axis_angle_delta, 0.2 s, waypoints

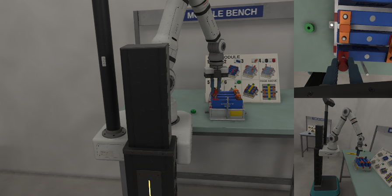R 390 -240 145, 0 0 -100, 14 -99 0, 19. Base. Camera -897 -154 532, 93 20 -31, 19 -98 -6

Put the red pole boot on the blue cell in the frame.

position: 0.0 0.0 -0.3; gripper: 0.0
base: 0.0 0.0 0.0
